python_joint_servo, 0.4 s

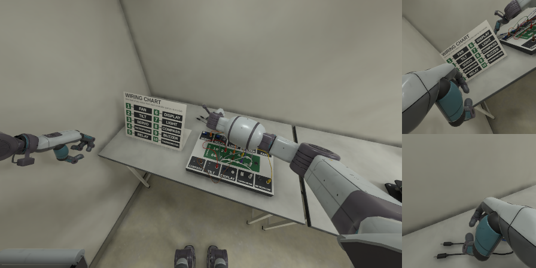R joints 61 28 -73 84 2 -67 137, 843 -76 67, 53 38 -76, 58 -81 0, 9, tips 24 37 133, 26 79 135, 9 54 93. L joints 110 107 -114 125 78 -41 1, 435 507 230, 0 0 -100, -94 33 0, 6, tips 24 -39 133, 27 -77 135, 9 -54 93. Torso joints 548. Base. Head 0 51. Camera 132 0 742, 63 0 -78, 0 -100 0
right.servo_j([1.059, 0.486, -1.276, 1.463, 0.039, -1.163, 2.386])
right.gripper.move(0.009)
right.move_thumb(0.024, 0.037, 0.133)
right.move_index(0.026, 0.079, 0.135)
right.move_middle(0.009, 0.054, 0.093)
left.servo_j([1.913, 1.866, -1.992, 2.184, 1.363, -0.716, 0.010])
left.gripper.move(0.006)
left.move_thumb(0.024, -0.039, 0.133)
left.move_index(0.027, -0.077, 0.135)
left.move_middle(0.009, -0.054, 0.093)
torso.move(0.548)
base.move(0.000, 0.000, 0.000)
head.move(0.000, 0.888)

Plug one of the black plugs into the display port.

right.servo_j([1.053, 0.425, -1.302, 1.359, 0.018, -1.047, 2.370])
right.move_middle(0.009, 0.054, 0.092)
left.servo_j([1.914, 1.868, -1.990, 2.185, 1.363, -0.716, 0.010])
left.move_thumb(0.024, -0.038, 0.133)
left.move_index(0.026, -0.078, 0.136)
head.move(-0.001, 0.885)
